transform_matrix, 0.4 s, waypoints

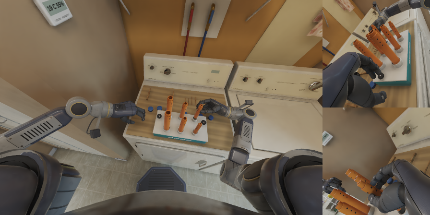R 426 -210 1090, -35 94 -1, 94 35 0, 13, tips 15 33 124, 23 61 125, 7 62 124, -11 42 56, -22 42 51. L 355 117 1101, 9 -26 -96, -33 90 -27, 35, tips 15 -22 125, 24 -72 126, 7 -72 126, -10 -40 66, -21 -39 60. Base. Head 0 55. Camera 105 0 1564, 57 0 -82, 0 -100 0
right matrix: -0.003 0.938 -0.347 0.426 0.007 0.347 0.938 -0.210 1.000 0.000 -0.007 1.090; gripper: 0.013; thumb: 0.015 0.033 0.124; index: 0.023 0.061 0.125; middle: 0.007 0.062 0.124; ring: -0.011 0.042 0.056; little: -0.022 0.042 0.051
left matrix: -0.941 -0.327 0.091 0.355 -0.339 0.905 -0.257 0.117 0.001 -0.273 -0.962 1.101; gripper: 0.035; thumb: 0.015 -0.022 0.125; index: 0.024 -0.072 0.126; middle: 0.007 -0.072 0.126; ring: -0.010 -0.040 0.066; little: -0.021 -0.039 0.060
base: 0.000 0.000 0.000
head: 0.000 0.959

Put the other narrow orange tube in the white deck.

right matrix: 0.024 0.938 -0.347 0.425 -0.019 0.347 0.938 -0.210 1.000 -0.016 0.026 1.081; gripper: 0.000; thumb: 0.017 0.054 0.116; index: 0.022 0.050 0.121; middle: 0.006 0.052 0.120
left matrix: -0.941 -0.327 0.091 0.355 -0.339 0.905 -0.259 0.117 0.002 -0.274 -0.962 1.101; gripper: 0.036; thumb: 0.014 -0.021 0.125; index: 0.024 -0.072 0.125; little: -0.021 -0.039 0.059
head: -0.002 0.959
